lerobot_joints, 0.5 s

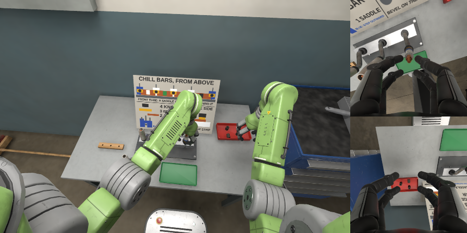R joints 12 -23 84 53 118 150 15, 464 -281 1040, 0 0 -100, -1 100 0, 39, tips 18 -27 146, 18 28 146, -18 28 147, -18 -27 146. L joints -29 -16 87 27 138 122 -126, 459 -10 982, 0 0 -100, -38 -92 0, 23, tips 18 20 147, 18 -19 147, -18 -19 146, -18 19 146. Torso joints 824. Base. Head 5 55. Camera 105 5 1660, 57 5 -82, 9 -100 0
{"right_j1.pos": 12.3, "right_j2.pos": -23.5, "right_j3.pos": 83.7, "right_j4.pos": 53.4, "right_j5.pos": 118.0, "right_j6.pos": 150.3, "right_j7.pos": 15.3, "right_grip.pos": 31, "right_thumb_x.pos": 18.1, "right_thumb_y.pos": -27.2, "right_thumb_z.pos": 146.2, "right_index_x.pos": 18.4, "right_index_y.pos": 27.9, "right_index_z.pos": 146.4, "right_middle_x.pos": -18.4, "right_middle_y.pos": 27.9, "right_middle_z.pos": 146.6, "right_ring_x.pos": -18.4, "right_ring_y.pos": -27.5, "right_ring_z.pos": 146.4, "left_j1.pos": -28.8, "left_j2.pos": -16.1, "left_j3.pos": 86.8, "left_j4.pos": 27.4, "left_j5.pos": 138.0, "left_j6.pos": 121.8, "left_j7.pos": -125.6, "left_grip.pos": 18, "left_thumb_x.pos": 18.2, "left_thumb_y.pos": 20.0, "left_thumb_z.pos": 146.8, "left_index_x.pos": 18.4, "left_index_y.pos": -19.3, "left_index_z.pos": 146.6, "left_middle_x.pos": -18.4, "left_middle_y.pos": -18.9, "left_middle_z.pos": 146.3, "left_ring_x.pos": -18.4, "left_ring_y.pos": 19.1, "left_ring_z.pos": 146.3, "t1.pos": 823.9, "forward.pos": 0.0, "left.pos": 0.0, "turn_left.pos": 0.0, "pan.pos": 4.9, "tilt.pos": 54.9}

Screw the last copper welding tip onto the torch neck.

{"right_j1.pos": 12.3, "right_j2.pos": -23.5, "right_j3.pos": 83.8, "right_j4.pos": 53.3, "right_j5.pos": 117.9, "right_j6.pos": 150.3, "right_j7.pos": 15.3, "right_grip.pos": 31, "right_thumb_x.pos": 18.1, "right_thumb_y.pos": -26.4, "right_thumb_z.pos": 146.1, "right_index_x.pos": 18.4, "right_index_y.pos": 27.6, "right_index_z.pos": 146.4, "right_middle_x.pos": -18.4, "right_middle_y.pos": 28.1, "right_middle_z.pos": 146.6, "right_ring_x.pos": -18.4, "right_ring_y.pos": -27.7, "right_ring_z.pos": 146.4, "left_j1.pos": -29.7, "left_j2.pos": -14.9, "left_j3.pos": 83.4, "left_j4.pos": 31.2, "left_j5.pos": 136.5, "left_j6.pos": 124.1, "left_j7.pos": -104.5, "left_grip.pos": 19, "left_thumb_x.pos": 18.1, "left_thumb_y.pos": 20.0, "left_thumb_z.pos": 146.9, "left_index_x.pos": 18.4, "left_index_y.pos": -19.1, "left_index_z.pos": 146.7, "left_middle_x.pos": -18.4, "left_middle_y.pos": -20.1, "left_middle_z.pos": 146.4, "left_ring_x.pos": -18.4, "left_ring_y.pos": 19.9, "left_ring_z.pos": 146.3, "t1.pos": 823.9, "forward.pos": 0.1, "left.pos": 0.0, "turn_left.pos": 0.0, "pan.pos": 5.0, "tilt.pos": 54.9}
